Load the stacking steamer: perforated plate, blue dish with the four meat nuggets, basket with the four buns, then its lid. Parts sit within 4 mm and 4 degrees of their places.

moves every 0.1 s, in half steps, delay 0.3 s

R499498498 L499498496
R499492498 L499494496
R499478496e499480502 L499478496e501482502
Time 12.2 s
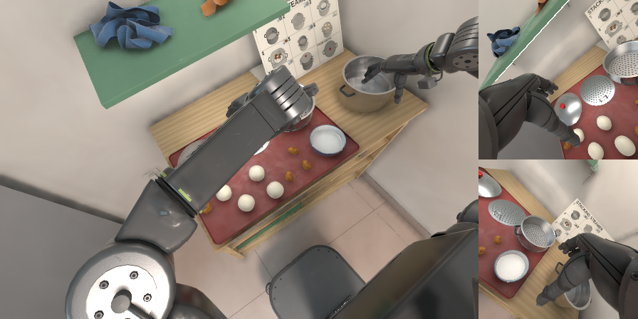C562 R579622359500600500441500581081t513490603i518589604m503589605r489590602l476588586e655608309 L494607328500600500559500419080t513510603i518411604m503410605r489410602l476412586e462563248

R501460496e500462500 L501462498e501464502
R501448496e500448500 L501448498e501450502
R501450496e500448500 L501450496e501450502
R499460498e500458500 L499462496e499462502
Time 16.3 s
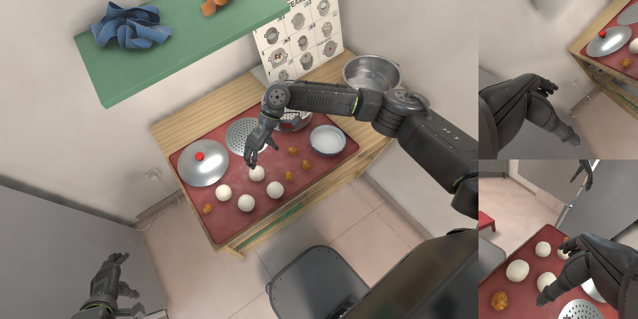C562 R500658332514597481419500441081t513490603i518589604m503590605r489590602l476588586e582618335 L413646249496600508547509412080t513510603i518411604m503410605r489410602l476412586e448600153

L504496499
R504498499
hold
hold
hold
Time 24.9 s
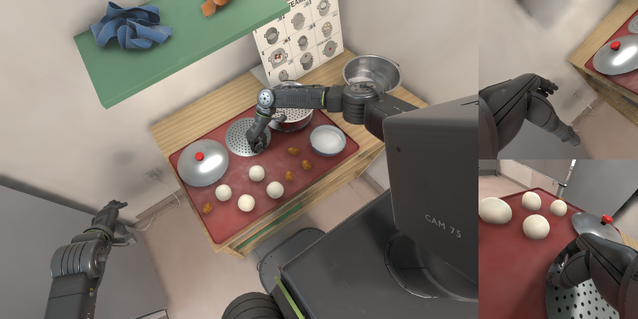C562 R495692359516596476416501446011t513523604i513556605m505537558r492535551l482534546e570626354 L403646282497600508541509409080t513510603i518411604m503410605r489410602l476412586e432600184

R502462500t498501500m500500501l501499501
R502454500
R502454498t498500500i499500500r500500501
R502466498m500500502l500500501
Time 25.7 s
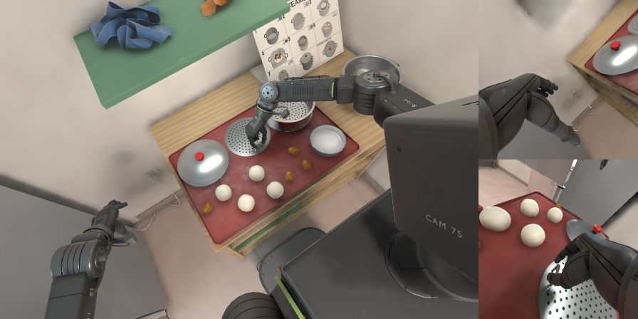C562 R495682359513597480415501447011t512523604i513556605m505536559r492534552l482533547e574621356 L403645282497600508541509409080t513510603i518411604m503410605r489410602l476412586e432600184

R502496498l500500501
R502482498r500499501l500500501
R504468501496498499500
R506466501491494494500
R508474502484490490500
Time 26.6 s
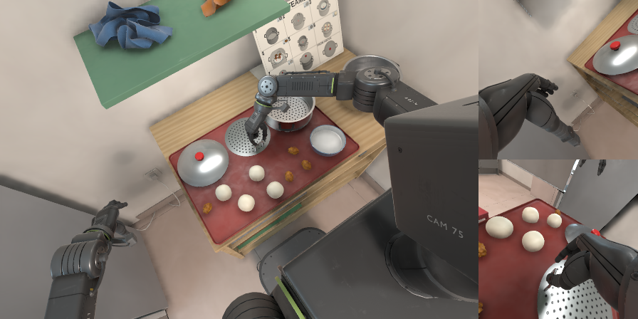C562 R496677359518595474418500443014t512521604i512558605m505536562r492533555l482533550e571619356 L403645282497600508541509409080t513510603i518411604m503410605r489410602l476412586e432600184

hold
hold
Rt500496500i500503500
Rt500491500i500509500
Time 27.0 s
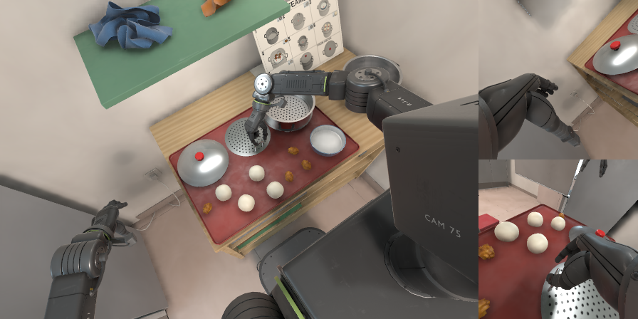C562 R497677359522593470420500440014t512521604i512558605m505536562r492533555l482533550e568619356 L403646282497600508541509409080t513510603i518411604m503410605r489410602l476412586e432600184

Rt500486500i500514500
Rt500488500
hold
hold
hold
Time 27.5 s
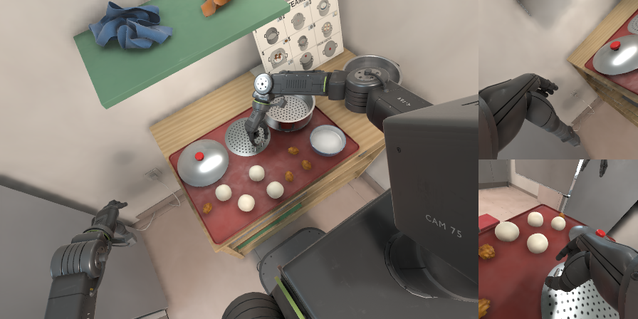C562 R497677359522593470420500441029t512511604i512568605m505536562r492533555l482533550e568619356 L403646282497600508541509409080t513510603i518411604m503410605r489410602l476412586e432600184

hold
R502502498
R502516498e490502498
R502536498e485506493
R502552498e478514489
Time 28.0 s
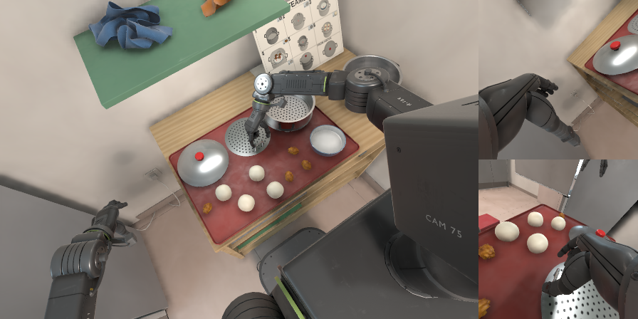C562 R497678359522593470420500441036t512506604i512572605m505536562r492533555l482533550e568619356 L403646282497600508541509409080t513510603i518411604m503410605r489410602l476412586e432600184

R504560499
R504556499
R504546499
R502528500
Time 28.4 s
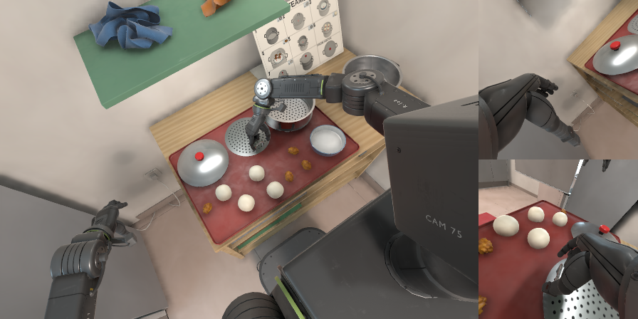C562 R497686359522593470420500441036t512506604i512572605m505536562r492533555l482533550e565621354 L403646282497600508541509409080t513510603i518411604m503410605r489410602l476412586e432600184

R502514498m500500501
hold
hold
hold
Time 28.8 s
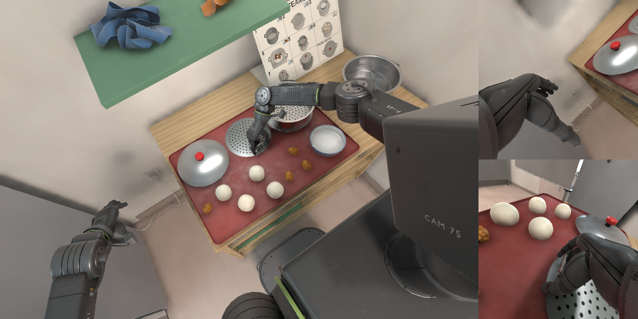C562 R497692359522593470420500441036t512506604i512572605m505536562r492533555l482533550e562624352 L403646282497600508541509409080t513510603i518411604m503410605r489410602l476412586e432600184

Rt500506500i500494500
Rt500512500i500488500
Rt500512500i500488500
Rt500508500
Ri501496500m500500499r500500499
Rt501503500i501496500m500500498r500500498l501500498
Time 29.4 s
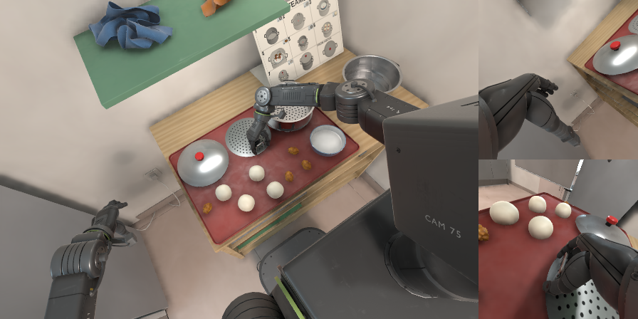C562 R497692359522593470420500441025t512513604i512565605m505536563r492533555l482533550e562624352 L403646282497600508541509409080t513510603i518411604m503410605r489410602l476412586e432600184

Ri500496499m500500497
Rt500503499i500496499m500500497r500500498
Rt500503499i500496499r500500498l500500498
Rm500500498
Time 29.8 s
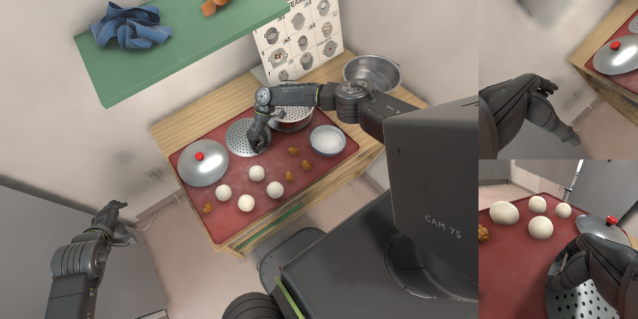C562 R497692359522593470420500441016t513519604i513559605m505536561r492533554l482533549e562624352 L403646282497600508541509409080t513510603i518411604m503410605r489410602l476412586e432600184

Rt500502500r500501499l500501499
Rr500501499
Rt500502500
hold
Ri500498500
hold
R502498498503500503500
R502498500511500506500t500503500
R502498500516500510500i500498500
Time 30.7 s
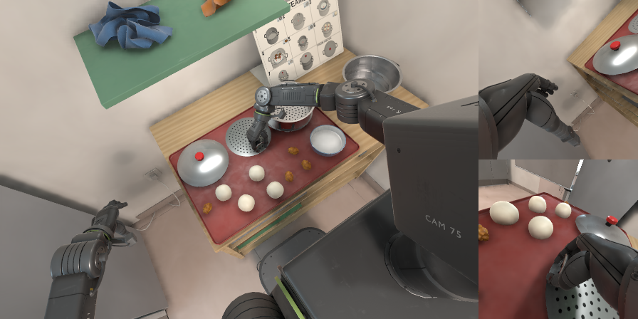C562 R497692359522593470420500441012t513522604i513555605m505536558r492534551l482534546e562624352 L403646282497600508541509409080t513510603i518411604m503410605r489410602l476412586e432600184

R502496500518500512500
R502492498514500511500i500497500
R502486498508500508500t499502500i500498500
R502478498t499501500
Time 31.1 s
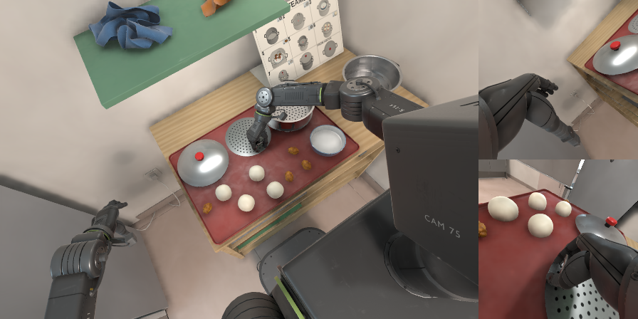C562 R496692360518596477420501441011t514522604i513555605m505536558r492534551l482534546e567623354 L403646282497600508541509409080t513510603i518411604m503410605r489410602l476412586e432600184

R502468500i500499500m500500501r500500501l500499501
R502458500t498500500
R502452498i499499500m500500502r500500502e510472512
R502458498l500500501
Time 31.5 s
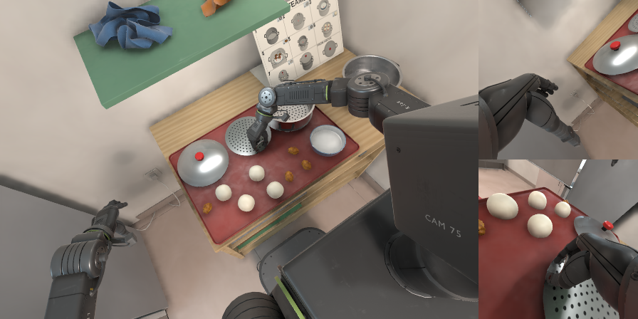C562 R496689360515597481420501441012t514522605i513556605m505536558r492534551l482534547e571622355 L403646282497600508541509409080t513510603i518411604m503410605r489410602l476412586e432600184

R502474498i499499500
Rl500500501
Rm500501501r500500501
Ri500499499
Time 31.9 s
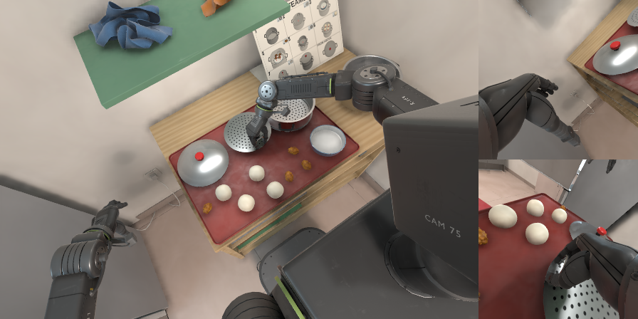C562 R496682360515597481420501441013t514521605i513557606m505536559r492534553l482533548e572618357 L403646282497600508541509409080t513510603i518411604m503410605r489410602l476412586e432600184

Rm500500502
R502488498t499500500
R502470498
R504446499500502502500l501500501
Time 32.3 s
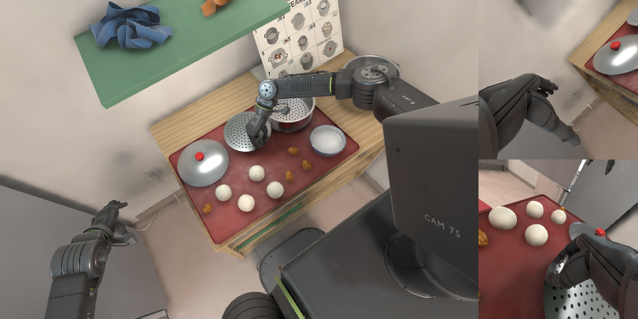C562 R496682360515597481420500441013t514521605i513557605m505536560r492534554l482533548e572618357 L403646282497600508541509409080t513510603i518411604m503410605r489410602l476412586e432600184

R506424499500506502500
R514416501500518500500
R526418504500534500500e564454514
R538434506498548500500t498501499i499496499e584454510
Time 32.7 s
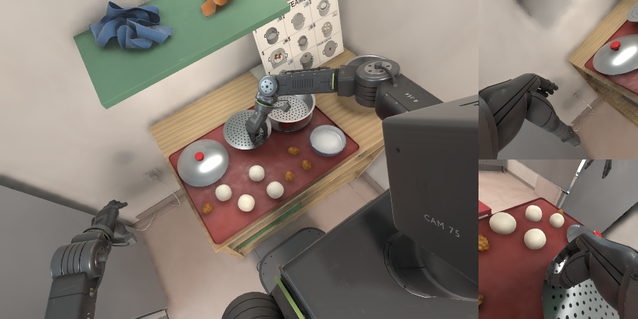C562 R496674360514597480419500442013t514521605i513557605m506536561r492534554l482533549e575614359 L403646282497600508541509409080t513510603i518411604m503410605r489410602l476412586e432600184

R543454511498558500500t499503499i499493499m500501499r500500499l500500499
R544472516496564501500t500504499m500501498r500500498l500500498
R543482520496566501500t500499500i500501500m500501501r500500501l500500501
R542484523496566501500i500504501
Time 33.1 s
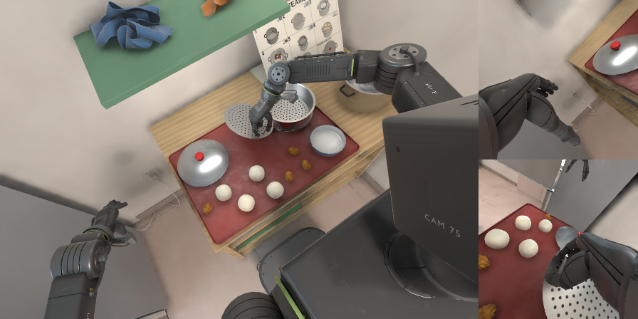C562 R501662361509597477407500464012t513522604i513557605m506536561r492534554l483533549e588606361 L403646282497600508541509409080t513510603i518411604m503410605r489410602l476412586e432600184

R541486527496564501500
R542484532496564501500
R543484538496564501500e559474484
R544486542496566501500e550474484
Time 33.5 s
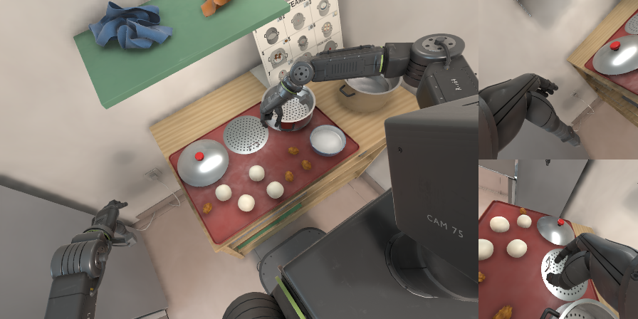C562 R508659365499596473400500504014t513521604i513557605m506537562r492534555l482533550e603603359 L403645282497600508541509409080t513510603i518411604m503410605r489410602l476412586e432600184

R545486547498566502500e547476484
R547486549498566502500
R550484554498564502500
R553484559498564502500
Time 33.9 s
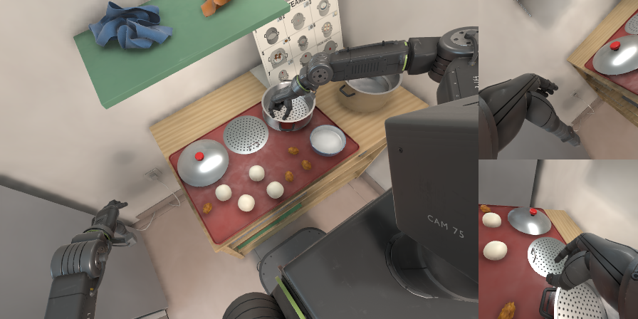C562 R515657373487596474410500543014t513521604i513558606m506537562r492534555l482533550e613598356 L403645282497600508541509409080t513510603i518411604m503410605r489410602l476412586e432600185

R556484561497564503500
R560484564499566504500
R563486567500566502500
R567486568500566502500
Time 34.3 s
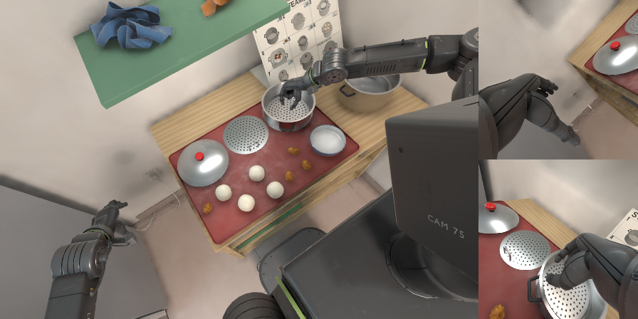C562 R524654383477595479433500575014t513521604i513558606m506537562r492534555l482533550e620597353 L403645282497600508541509409080t513510603i518411604m503410605r489410602l476412586e432600185

R571486571500566502500
R576486572500566502500
R580486573500566502500e514494491
R587486572500566502500e512492492
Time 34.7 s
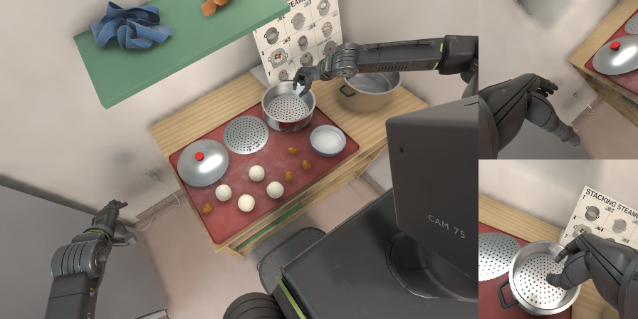C562 R535652396469594490468500595014t513521604i513558606m506537562r492534555l482533550e626597349 L403645282497600508541509409080t513510603i518411604m503410605r489410602l476412586e432600185

R589484572502566502500e510492494
R595486572502566502500
R599486573502566502500
R603486572502566502500
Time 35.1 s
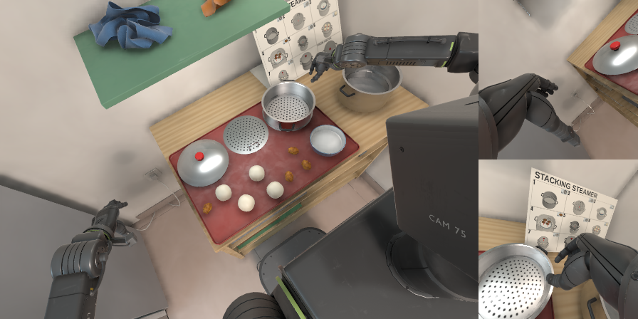C562 R549649409465594503508500600014t513521604i513558606m506537562r492534555l482533550e629596347 L403645282496600508541509409080t513510603i518411604m503410605r489410602l476412586e432600185

R606486568502566502500
R609486565502566500500
R612486561502566500500
R610490557502564500500e488494510
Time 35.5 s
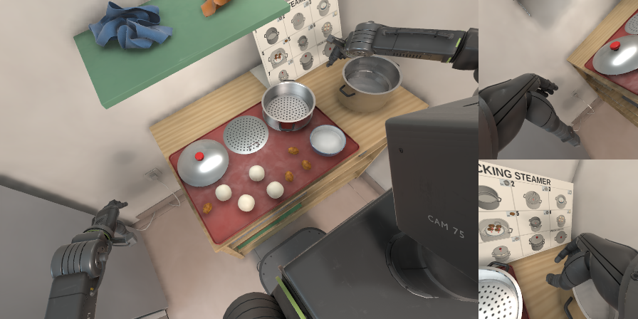C562 R567647423467593517546500589014t513521604i513558606m506537562r492534555l482533550e630596347 L403645282496600508541509409080t513510603i518411604m503410605r489410602l476412586e432600185

R604496549502558500500
R588512539502548500500
R568534527500536500500
R544548516500524500500
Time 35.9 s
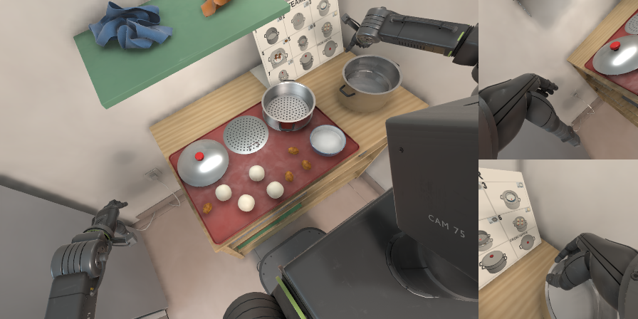C562 R586645434475592529576500565014t513521604i513558606m506537562r492534555l482533550e628595348 L403645282496600508541509409080t513510603i518411604m503410605r489410602l476412586e432600185

R521550507
R508538500
R502520498
hold
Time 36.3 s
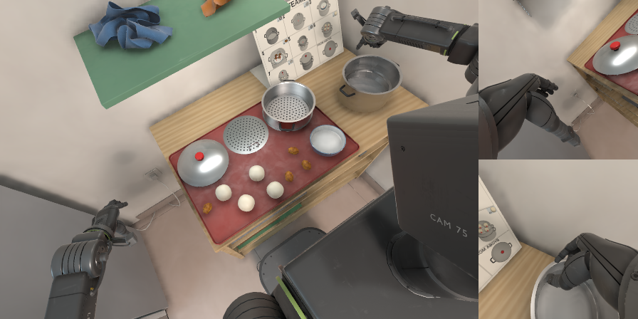C562 R596652439480592533586500551014t513521604i513558606m506537562r492534555l482533550e626597349 L403645282496600508541509409080t513510603i518411604m503410605r489410602l476412586e432600185

R500500498
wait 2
R490500490500492500500t500495500i500505500
R478502481500482500500t500489500i500511500
R464506470500468500500t500486500i500514500
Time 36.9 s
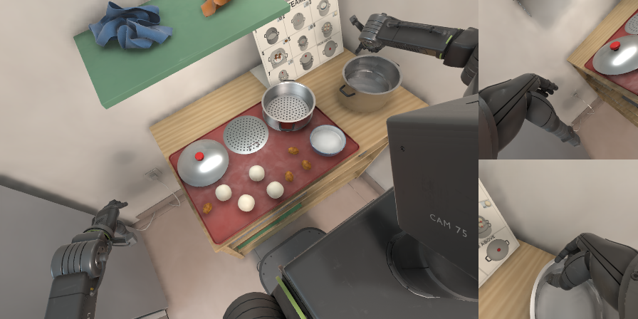C562 R596655439480592533586500551014t513521604i513558606m506537562r492534555l482533550e625598350 L403645282496600508541509409080t513510603i518411604m503410605r489410602l476412586e432600185

R455508462500458500500
R442510455500448500500
R433512449500442500500
R426512443500438500500
